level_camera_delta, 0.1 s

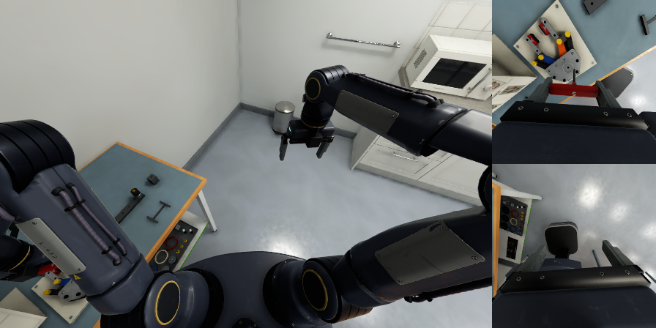R 173 404 362, 0 100 0, 100 0 8, 110. L -560 595 86, -1 100 0, 92 1 40, 83. Base. Camera 775, 0 78 63, 100 0 0

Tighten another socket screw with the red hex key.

R500500500 L499500493500445499490 B500500500
